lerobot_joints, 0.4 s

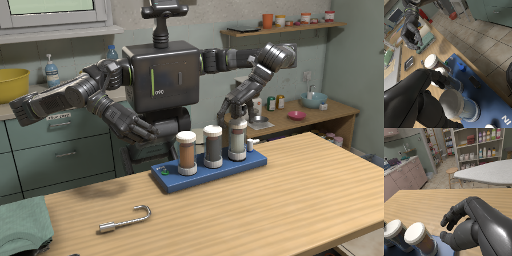R joints 71 67 -50 107 -83 51 -129, 522 -212 185, 0 77 -64, 100 0 0, 6, tips 15 36 124, 24 58 126, 6 58 126, -10 41 66, -22 39 59. L joints 106 33 -86 80 124 -75 -48, 508 70 157, 0 0 -100, 10 99 0, 80, tips 15 1 125, 23 -94 125, 6 -94 125, -10 -40 66, -21 -39 59. Torso joints 231. Camera 1400 -473 576, -85 37 -39, 41 91 -3
{"right_j1.pos": 71.3, "right_j2.pos": 67.2, "right_j3.pos": -49.6, "right_j4.pos": 106.8, "right_j5.pos": -83.3, "right_j6.pos": 51.2, "right_j7.pos": -128.5, "right_grip.pos": 7, "right_thumb_x.pos": 15.0, "right_thumb_y.pos": 36.3, "right_thumb_z.pos": 124.4, "right_index_x.pos": 23.9, "right_index_y.pos": 57.7, "right_index_z.pos": 125.6, "right_middle_x.pos": 6.0, "right_middle_y.pos": 57.9, "right_middle_z.pos": 125.5, "right_ring_x.pos": -9.7, "right_ring_y.pos": 40.5, "right_ring_z.pos": 66.3, "right_little_x.pos": -21.5, "right_little_y.pos": 39.3, "right_little_z.pos": 59.4, "left_j1.pos": 105.6, "left_j2.pos": 32.6, "left_j3.pos": -86.5, "left_j4.pos": 80.3, "left_j5.pos": 124.2, "left_j6.pos": -74.9, "left_j7.pos": -48.4, "left_grip.pos": 83, "left_thumb_x.pos": 14.8, "left_thumb_y.pos": 0.8, "left_thumb_z.pos": 124.6, "left_index_x.pos": 23.3, "left_index_y.pos": -94.2, "left_index_z.pos": 125.4, "left_middle_x.pos": 6.1, "left_middle_y.pos": -94.2, "left_middle_z.pos": 125.2, "left_ring_x.pos": -9.7, "left_ring_y.pos": -40.2, "left_ring_z.pos": 65.7, "left_little_x.pos": -21.4, "left_little_y.pos": -39.3, "left_little_z.pos": 59.4, "t1.pos": 230.8}

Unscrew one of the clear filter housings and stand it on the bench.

{"right_j1.pos": 72.0, "right_j2.pos": 67.3, "right_j3.pos": -49.3, "right_j4.pos": 107.0, "right_j5.pos": -83.2, "right_j6.pos": 51.7, "right_j7.pos": -128.2, "right_grip.pos": 7, "right_thumb_x.pos": 14.9, "right_thumb_y.pos": 35.9, "right_thumb_z.pos": 124.3, "right_index_x.pos": 23.9, "right_index_y.pos": 57.6, "right_index_z.pos": 125.6, "right_middle_x.pos": 6.0, "right_middle_y.pos": 57.7, "right_middle_z.pos": 125.5, "right_ring_x.pos": -9.7, "right_ring_y.pos": 40.1, "right_ring_z.pos": 66.6, "right_little_x.pos": -21.4, "right_little_y.pos": 39.3, "right_little_z.pos": 59.8, "left_j1.pos": 104.6, "left_j2.pos": 16.8, "left_j3.pos": -84.6, "left_j4.pos": 55.6, "left_j5.pos": 130.4, "left_j6.pos": -105.5, "left_j7.pos": -91.8, "left_grip.pos": 83, "left_thumb_x.pos": 14.7, "left_thumb_y.pos": 0.5, "left_thumb_z.pos": 124.6, "left_index_x.pos": 23.4, "left_index_y.pos": -94.8, "left_index_z.pos": 125.5, "left_middle_x.pos": 6.3, "left_middle_y.pos": -95.0, "left_middle_z.pos": 125.7, "left_ring_x.pos": -9.8, "left_ring_y.pos": -40.2, "left_ring_z.pos": 65.5, "left_little_x.pos": -21.2, "left_little_y.pos": -39.5, "left_little_z.pos": 59.4, "t1.pos": 227.5}
